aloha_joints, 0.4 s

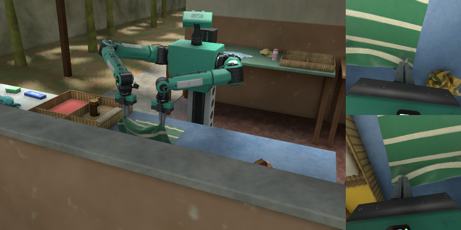R joints 106 31 -112 86 104 -77 50, 660 -173 134, 1 0 -100, -1 100 0, 3. L joints 100 18 -103 80 100 -82 60, 658 48 134, 1 0 -100, -1 100 0, 3. Torso joints 549. Base. Camera 2099 734 903, -84 -36 -41, -41 91 2
[1.742, 0.316, -1.791, 1.394, 1.753, -1.434, 1.053, 0.02, 1.848, 0.545, -1.953, 1.504, 1.822, -1.351, 0.877, 0.02, 0.549, 0.000, 0.000, 0.000]

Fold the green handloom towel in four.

[1.748, 0.358, -1.791, 1.531, 1.735, -1.420, 1.157, 0.03, 1.863, 0.598, -1.955, 1.636, 1.803, -1.346, 0.955, 0.03, 0.550, 0.000, 0.000, 0.000]
